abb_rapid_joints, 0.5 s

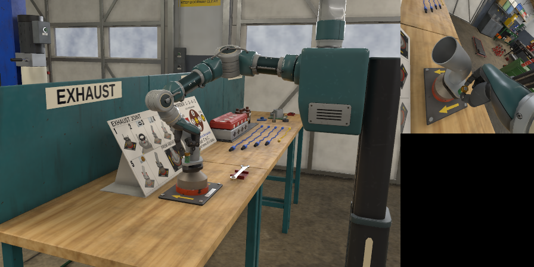R joints 97 8 -117 76 -71 106 15, 498 -47 167, 3 -10 -100, -63 -77 6, 9, tips 15 30 125, 15 64 126, 7 43 74, -10 40 65, -21 39 59. Torso joints 801. Base. Camera -5 1110 491, 36 -91 -20, -93 -37 2
MoveAbsJ [96.6,7.9,-117.3,76.5,-71.4,106.4,14.7], vmax, fine, tool0;
g_MoveTo 9.0;
Set_thumb [14.9,29.6,124.5];
Set_index [15.1,64.0,126.0];
Set_middle [6.6,43.1,74.2];
Set_ring [-10.1,39.8,65.5];
Set_little [-21.4,38.7,59.0];
Set_torso [800.5];
Set_base [0.0,0.0,0.0];

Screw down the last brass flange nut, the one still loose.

MoveAbsJ [93.6,16.0,-112.3,70.9,-55.0,97.6,51.5], vmax, fine, tool0;
g_MoveTo 0.0;
Set_thumb [16.8,48.5,118.7];
Set_index [18.1,44.1,119.2];
Set_middle [6.7,43.2,70.4];
Set_ring [-10.1,40.4,61.5];
Set_little [-20.4,40.3,55.2];
